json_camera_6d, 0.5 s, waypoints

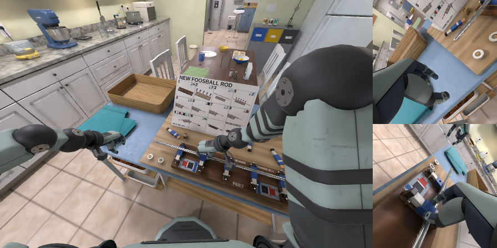R 76 149 562, -2 67 74, -94 -26 21, 9, tips 13 24 104, 13 54 105, 5 38 53, -8 36 47. L -295 104 552, 0 68 73, -33 69 -65, 21, tips 12 -16 104, 12 -63 105, 5 -37 63, -9 -34 55. Base. Camera 1412, 0 -68 -74
{"right": {"position": [0.076, 0.149, 0.562], "rotation": [-0.333, 0.697, -0.635, -0.943, -0.261, 0.208], "gripper": 0.009, "thumb": [0.013, 0.024, 0.104], "index": [0.013, 0.054, 0.105], "middle": [0.005, 0.038, 0.053], "ring": [-0.008, 0.036, 0.047]}, "left": {"position": [-0.295, 0.104, 0.552], "rotation": [0.946, 0.235, -0.225, -0.325, 0.690, -0.647], "gripper": 0.021, "thumb": [0.012, -0.016, 0.104], "index": [0.012, -0.063, 0.105], "middle": [0.005, -0.037, 0.063], "ring": [-0.009, -0.034, 0.055]}, "base": [0.000, 0.000, 0.000]}

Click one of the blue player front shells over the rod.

{"right": {"position": [0.076, 0.151, 0.564], "rotation": [-0.334, 0.697, -0.634, -0.942, -0.262, 0.207], "gripper": 0.011, "thumb": [0.013, 0.023, 0.104], "index": [0.013, 0.055, 0.105], "middle": [0.005, 0.038, 0.053], "ring": [-0.008, 0.036, 0.047]}, "left": {"position": [-0.295, 0.104, 0.551], "rotation": [0.946, 0.235, -0.225, -0.325, 0.690, -0.647], "gripper": 0.021, "thumb": [0.012, -0.016, 0.104], "index": [0.012, -0.063, 0.105], "middle": [0.005, -0.037, 0.063], "ring": [-0.009, -0.034, 0.054]}, "base": [0.000, 0.000, 0.000]}
